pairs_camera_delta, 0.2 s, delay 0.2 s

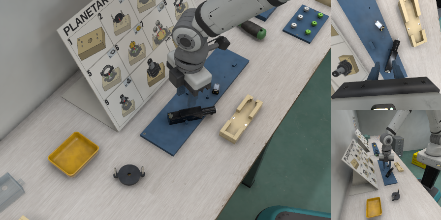R 51 -33 1115, -2 59 81, 57 67 -47, 34. Base. Camera 955, 3 -59 -81

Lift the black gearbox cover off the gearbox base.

position x=-28 y=+28 z=-4 rotation rx=-0.5 ry=+8.4 rz=+12.0 | base forward=+0 left=+0 turn_left=+0.0
